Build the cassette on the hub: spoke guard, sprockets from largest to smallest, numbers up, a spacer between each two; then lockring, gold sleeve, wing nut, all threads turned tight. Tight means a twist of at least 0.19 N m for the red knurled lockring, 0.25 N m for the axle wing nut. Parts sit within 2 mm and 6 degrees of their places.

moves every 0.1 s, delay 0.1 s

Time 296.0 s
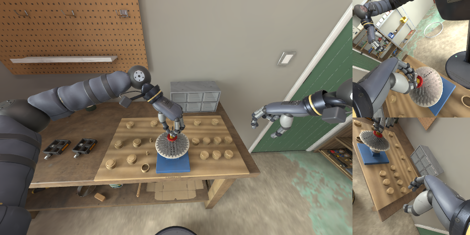C541 R579578326500600500440500580048t515515624i524578625m507578625r490541566l479539559e635549243 L494584331505600497408506539012t515469625i524441626m506441625r490457556l478458551e400548313

Lt500506500i500491500m500492500r500501502l500501501
Lt500510500i500489500m500490501r500502503
Lt500507500r500503504l500502505
Lt500503500m500495500r500501506l500500504
Lr500501505l500501503
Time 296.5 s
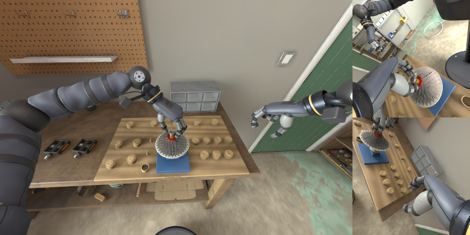C541 R579578326500600500440500580048t515515624i524578625m507578625r490541566l479539559e635549243 L494584331505600497408506539034t515478625i524429626m506430626r490460560l478460554e400549313

Lr500500504l500500502
hold
Lr500500502l501500502
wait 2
Ll500500501
L500497500
L500493500
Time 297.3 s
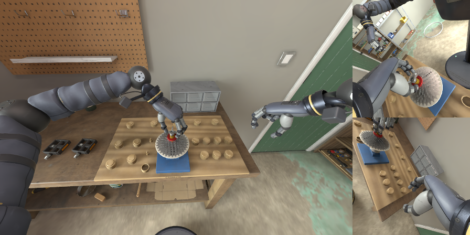C541 R579578326500600500440500580048t515515624i524578625m507578625r490541566l479539559e635549243 L494584331505600497408506539034t515478625i524428626m506428625r490460566l479461559e400549313

L500488500
L500482500
L499480499e501486499
L500483499e501488499
L500489500
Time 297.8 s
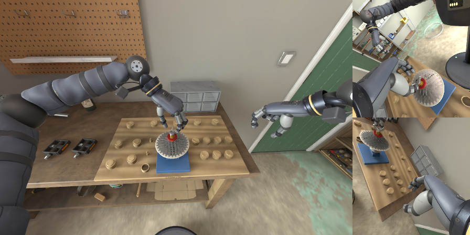C541 R579578326500600500440500580048t515515624i524578625m507578625r490541566l479539559e635549243 L494576331505600497408506539034t515478625i524428626m506428625r490460566l479461559e400545313

hold
hold
hold
hold
Lt503499500i500497500
Lt526486498i501481500m501489503r499500502l500500501
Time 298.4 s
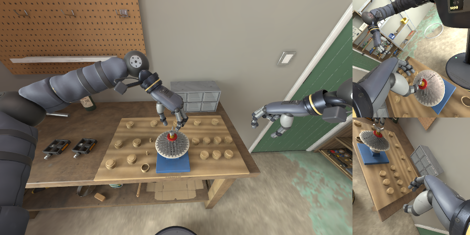C541 R579578326500600500440500580048t515515624i524578625m507578625r490541566l479539559e635549243 L494574331505600497408506539034t515478625i524428626m506428625r490460566l479461559e401543313

Lt547466486i502459494m500467503r498493531l500501513
Lt548447470i502441479m499435489r494454554l494482539
Lt524439457i501449472m498435477r492409537l482441539
Lt494447460i500471479m498455475r493408504l480419512
Lt485469476i500489489r499443482l486440491
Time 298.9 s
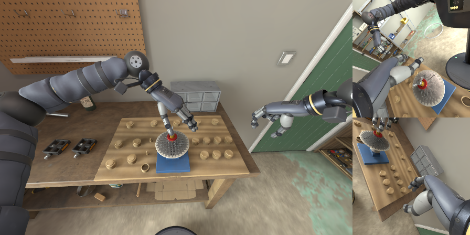C541 R579578326500600500440500580048t515515624i524578625m507578625r490541566l479539559e635549243 L494574331505600497408506539041t571418590i527363604m505359613r483395621l468425605e401543313

Lt491490493i499502503m499500500l497475487
Lt498506506i494520517m499518513r501499498l500493494
Lt496521513i491552529m499570519r502540517l502514509
Lt484534512i492578522m501598485r505585501l509553512
Lt472543502i497568509m503581457r507589466l516577485
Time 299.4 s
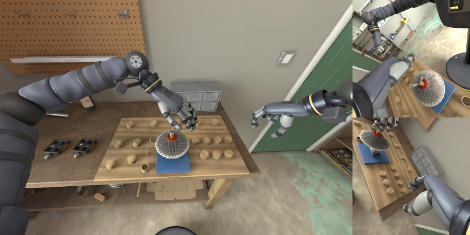C541 R579578326500600500440500580048t515515624i524578625m507578625r490541566l479539559e635549243 L494574331505600497408506539001t555410586i519392623m503396625r484385617l461390596e401543313

Lt470539494i499540499m502538452r506554449l514560460
Lt479525493r503516462l511525460
Lt490509496i500504499
Lt497502498i500504499m500500498r500501495l501500494
L500500499500497499500t498502499i500504499
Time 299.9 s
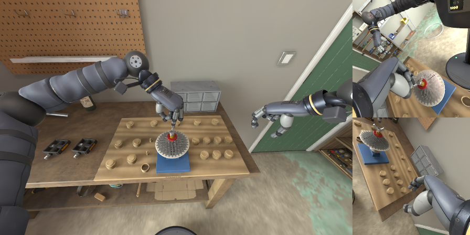C541 R579578326500600500440500580048t515515624i524578625m507578625r490541566l479539559e635549243 L494574331505600497408506539000t523453582i517448626m506457575r490460568l478461561e401543313

L501500499499493498500
L501500498499486496500t499502499i501503499
L503501495499477492500
L503502494499471490500t500500499i500501500
L503504494500471490500e474494479
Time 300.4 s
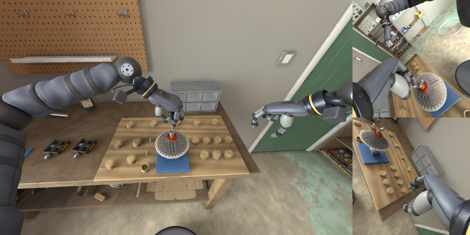C541 R579578326500600500440500580048t515515624i524578625m507578625r490541566l479539559e635549243 L495574329514599498402514513000t521456581i518452624m506457574r490460567l478461559e394544309

L503507494501475491500
L503510495501483493500
L502511497500491496500
L501512500500496499500
L500511500
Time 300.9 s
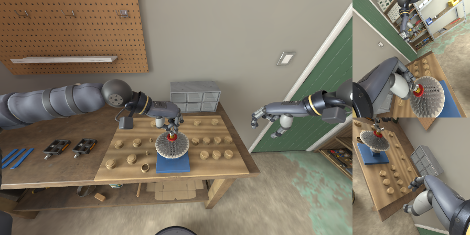C541 R579578326500600500440500580048t515515624i524578625m507578625r490541566l479539559e635549243 L497579327526597505406526480000t521456580i517453624m506457574r490460567l478461559e385543301

L500507500
L500504500
hold
hold
hold
L493500496
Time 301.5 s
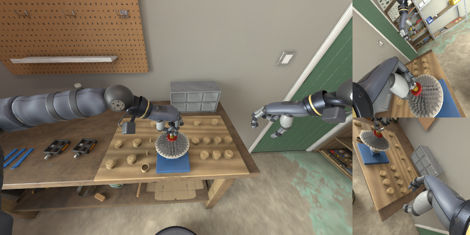C541 R579578326500600500440500580048t515515624i524578625m507578625r490541566l479539559e635549243 L497582328525597505406526480000t521456580i517453624m506457574r490460567l478461559e385544302

L485500494
L482499498
L482500504
L485500510
L489500516
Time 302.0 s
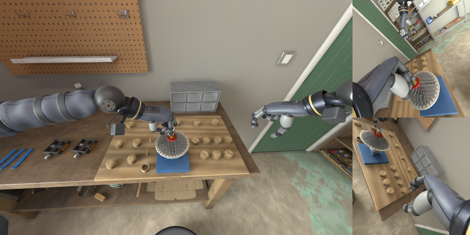C541 R579578326500600500440500580048t515515624i524578625m507578625r490541566l479539559e635549243 L491582327525597505406526480000t521456580i517451625m506457574r490460567l478461559e380546297

L496500519
L503500519e509497509
L511500516
L516500511
L518501503
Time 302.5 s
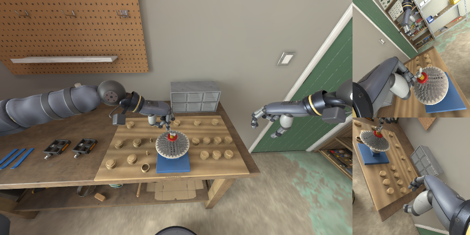C541 R579578326501600500440500580048t515515624i524578625m507578625r490541566l479539559e635549243 L491582335525597505405526480000t521456580i518455624m506457574r490460567l478461559e382546299

L518501497i500497501
L516500490
L511500484i499497501
L505500480
L498500480i499496501
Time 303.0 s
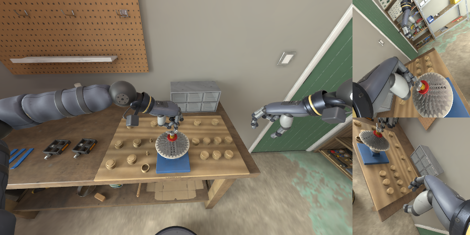C541 R579578326501600500440500580048t515515624i524578625m507578625r490541566l479539559e635549243 L498582333525597505405526480000t521456580i518455623m506457574r490460567l478461559e387545303

L491500483i499496501
L485500487i499497501
L482500494i499497501
L481500502e488501487
L484500510
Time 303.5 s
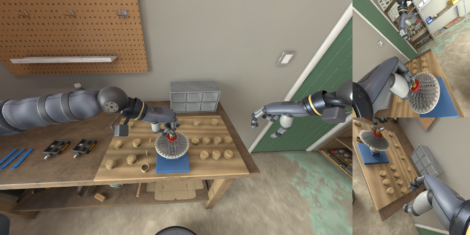C541 R579578326500600500440500580048t515515624i524578625m507578625r490541566l479539559e635549243 L493582326525597505406526480000t521456580i516447626m506457574r490460567l478461559e381545298

L489500516
L496500519i500503499
L501500521i501504499
L509501518i500503499
L515501513
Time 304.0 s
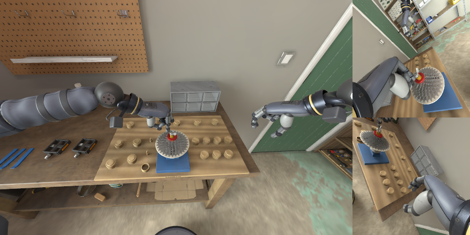C541 R579578326500600500440500580048t515515624i524578625m507578625r490541566l479539559e635549243 L489582333525597505405526480000t521456580i517452624m506457574r490460567l478461559e381546298

L518500505i500499500
L519500498
L516500490i499494502
L512500486i498493503e505491503
L508500489i498492503e501495501
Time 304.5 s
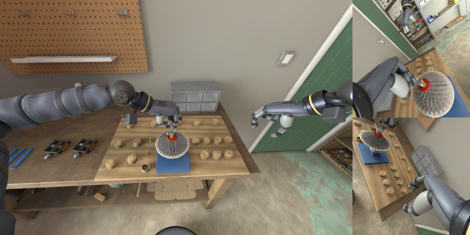C541 R579578326501600500440500580048t515515624i524578625m507578625r490541566l479539559e635549243 L497582335525597505405526480000t521456580i518458622m506457574r490460567l478461559e387545303

Le502497501
L501500498
hold
Li499497501
L498500495
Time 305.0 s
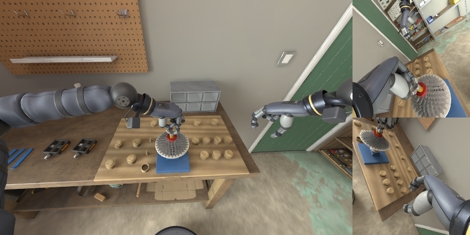C541 R579578326500600500440500580048t515515624i524578625m507578625r490541566l479539559e635549243 L499582332525597505405526480000t521456580i517452625m506457574r490460567l478461559e387543303

L497500488
L494499484i500501500
L489500485i500503499
L484500491
L482500498i500503499
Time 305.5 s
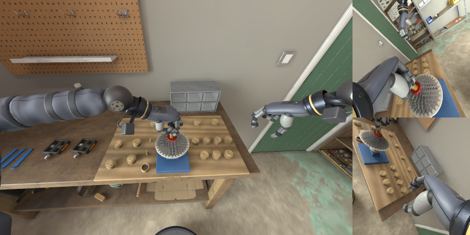C541 R579578326500600500440500580048t515515624i524578625m507578625r490541566l479539559e635549243 L496583327525597505406526480000t521456580i516448626m506457574r490460567l478461559e384543300

L482500505
L485500512
L491500517i501507498
L498500520
L504500520
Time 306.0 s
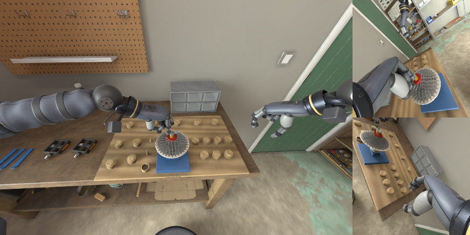C541 R579578326500600500440500580048t515515624i524578625m507578625r490541566l479539559e635549243 L488583330525597505405526480000t521456580i517450625m506457574r490460567l478461559e379546296

L511501516
L516501510e513496513
L519500503e513493512
L518499495e511492509
L515500488i499496501
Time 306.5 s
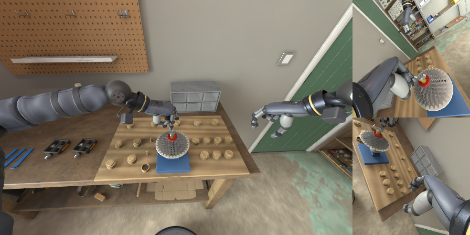C541 R579578326501600500440500580048t515515624i524578625m507578625r490541566l479539559e635549243 L494583336525597505405526480000t521456580i518458623m506457574r490460567l478461559e385545302

L510500484
L504500481i499497501
L497500481i499494502
L490499482i499496501
L485499488i499497501
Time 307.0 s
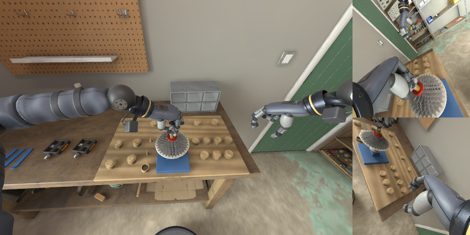C541 R579578326500600500440500580048t515515624i524578625m507578625r490541566l479539559e635549243 L498583329525597505405526480000t521456580i517453624m506457574r490460567l478461559e385543302

L482500496
L481501504
L484500510
L490500516
L496501520i501503499
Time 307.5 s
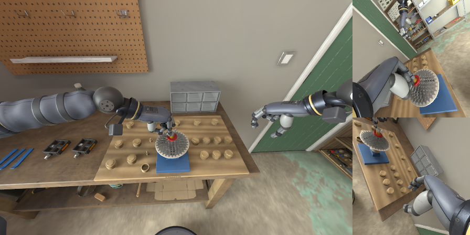C541 R579578326500600500440500580048t515515624i524578625m507578625r490541566l479539559e635549243 L489583328525597505406526480000t521456580i516447626m506457574r490460567l478461559e379546296

L503501520i501504499e507498508
L510500517i500502499
L511500512
Li499500500
L502500501i500498501
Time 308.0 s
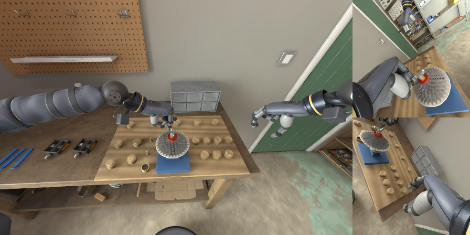C541 R579578326501600500440500580048t515515624i524578625m507578625r490541566l479539559e635549243 L492583336525597505405526480000t521456580i518457623m506457574r490460567l478461559e383545300

hold
Li499496502
L503500500
L506500501i499494502
L509499501
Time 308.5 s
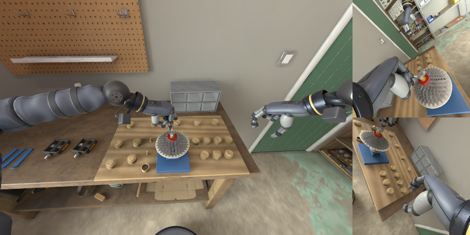C541 R579578326501600500440500580048t515515624i524578625m507578625r490541566l479539559e635549243 L492583336525597505405526480000t521456580i518456623m506457574r490460567l478461559e384545301

L510499499
L508500498i499495502
Li499494502
hold
Li498492502
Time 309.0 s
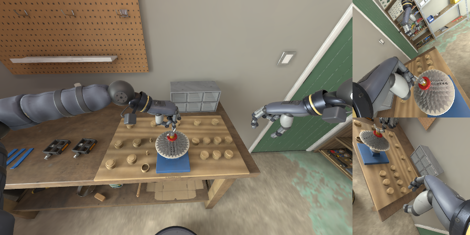C541 R579578326501600500440500580048t515515624i524578625m507578625r490541566l479539559e635549243 L496583336525597505405526480000t521456580i518455624m506457574r490460567l478461559e386545302

hold
L504500497i498493502
L508500493i498492502
L509500492i498492502
hold
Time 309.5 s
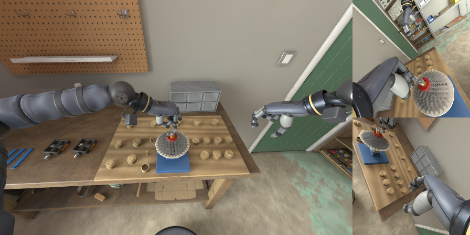C541 R579578326501600500440500580048t515515624i524578625m507578625r490541566l479539559e635549243 L497583335525597505406526480000t521456580i517453624m506457574r490460567l478461559e387544303

L505500496
hold
hold
L505500495i498491503
L505500493i498490503
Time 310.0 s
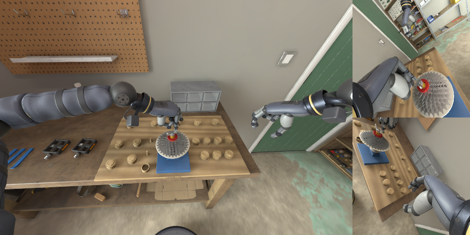C541 R579578326501600500440500580048t515515624i524578625m507578625r490541566l479539559e635549243 L498583335525597505406526480000t521456580i517454624m506457574r490460567l478461559e387544303

L505500493
Li498490503
hold
Li498490503
L505500495
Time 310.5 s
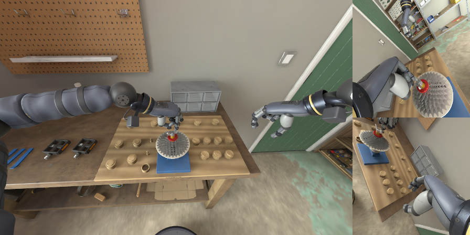C541 R579578326501600500440501580048t515515624i524578625m507578625r490541566l479539559e635549242 L498583334525597506406526479000t521456580i517454624m506457574r490460567l478461559e388544303

L504500496
L502499498
L500496500i498489503
L498491502
L492484503
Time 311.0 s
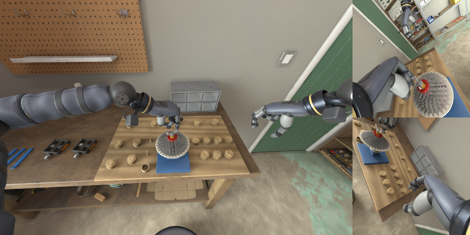C541 R579578326501600500440500580048t515515624i524578625m507578625r490541566l479539559e635549243 L497582335525597505406526480000t521456580i516446626m506457574r490460567l478461559e387544303

L483480503i501505499
L470480502i501508498e482498482
L458482502i501508498e476499474
L450484501
L447486501
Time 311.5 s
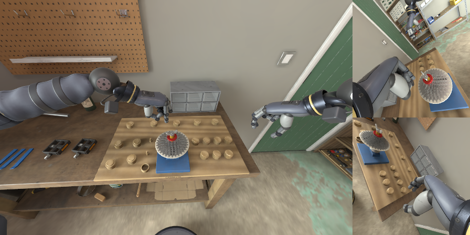C541 R579578326500600500440500580048t515515624i524578625m507578625r490541566l479539559e635549243 L485573336525597505406526480000t521456580i517450625m506457574r490460567l478461559e379543295

L449488502
L453489502
L464491501
L476494501
L489498501
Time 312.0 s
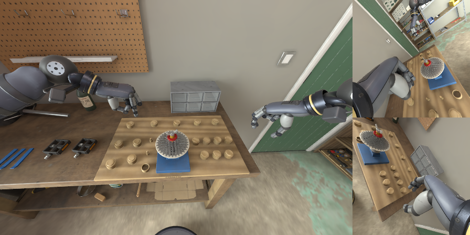C541 R579578326500600500440500580048t515515624i524578625m507578625r490541566l479539559e635549243 L459566338526596506406526480000t521456580i517452625m506457574r490460567l478461559e368547281

hold
hold
hold
hold
hold
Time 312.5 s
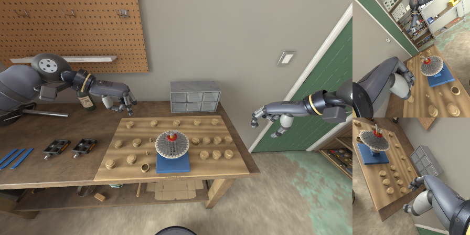C541 R579578326500600500440500580048t515515624i524578625m507578625r490541566l479539559e635549243 L456566338525597505405526480000t521456580i517452625m506457574r490460567l478461559e367547280

hold
hold
hold
hold
hold
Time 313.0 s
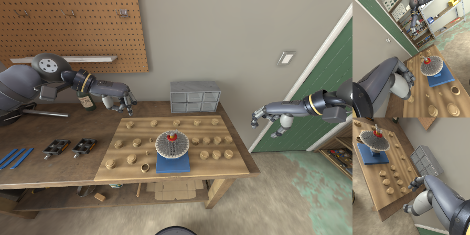C541 R579578326500600500440500580048t515515624i524578625m507578625r490541566l479539559e635549243 L456566338525597505405526480000t521456580i517452625m506457574r490460567l478461559e368547280

hold
hold
hold
hold
hold
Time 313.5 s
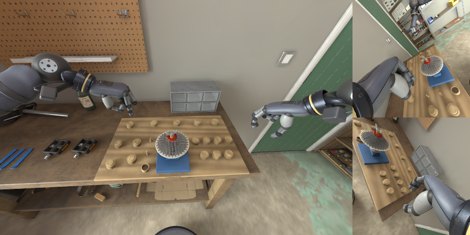C541 R579578326500600500440500580048t515515624i524578625m507578625r490541566l479539559e635549243 L456566338525597505405526480000t521456580i517452625m506457574r490460567l478461559e368547280

done
